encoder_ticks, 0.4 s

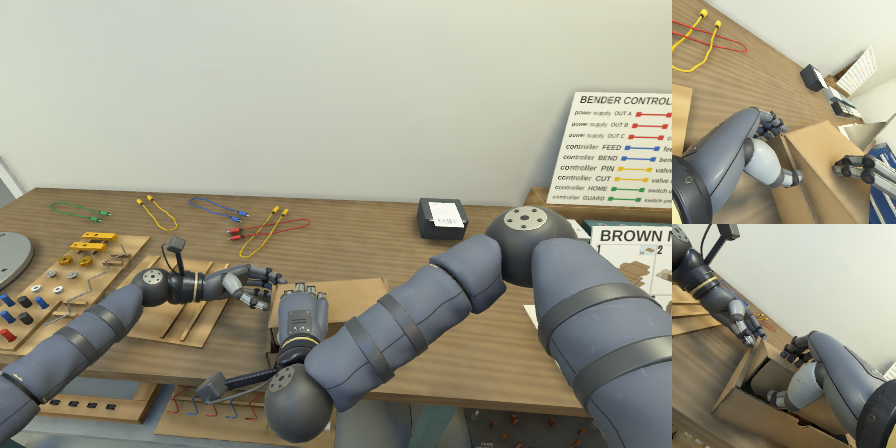R joints 89 4 -114 119 19 -101 119, 463 67 986, 47 4 -88, 88 7 47, 56, tips 15 11 124, 21 82 125, 4 83 125, -12 80 122, -27 80 109. L joints 39 44 -47 80 124 -51 15, 555 129 955, -35 -91 -23, -92 29 26, 68, tips 15 -6 125, 21 -88 125, 4 -88 125, -12 -89 122, -27 -90 109. Torso joints 732. Base. Camera 136 -1 1457, 79 -1 -61, -1 -100 0
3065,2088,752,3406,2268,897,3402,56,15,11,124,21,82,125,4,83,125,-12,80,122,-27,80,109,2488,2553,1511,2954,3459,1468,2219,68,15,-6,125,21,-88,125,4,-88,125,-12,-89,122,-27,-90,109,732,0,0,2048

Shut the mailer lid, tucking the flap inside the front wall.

3059,2127,839,3389,2422,972,3320,40,15,16,124,21,80,126,4,81,125,-12,80,122,-27,80,109,2488,2553,1511,2954,3459,1468,2219,68,15,-6,125,21,-88,126,4,-89,125,-12,-89,121,-27,-91,109,732,0,0,2048
